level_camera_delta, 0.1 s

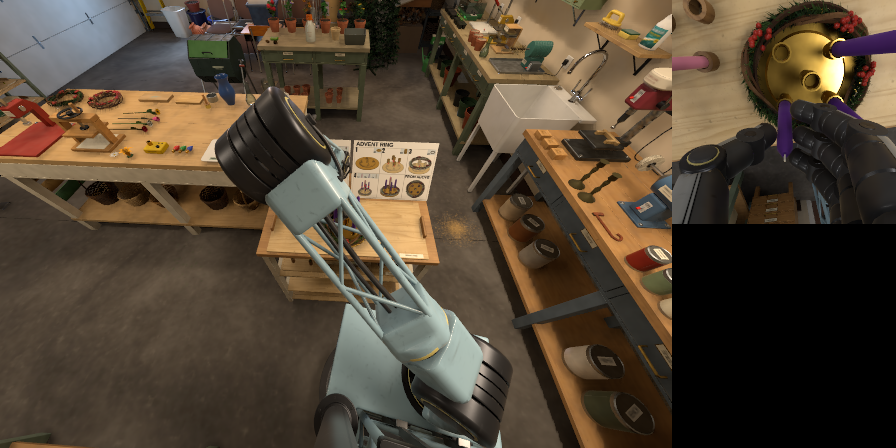R -2 782 594, 0 100 0, 96 0 -29, 16, tips 0 -20 176, 30 15 178, 0 20 178, -30 17 177. Camera 964, 0 83 56, 100 0 0

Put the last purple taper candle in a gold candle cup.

R499476501500500500507t500495500i500507500m500504500r500506500
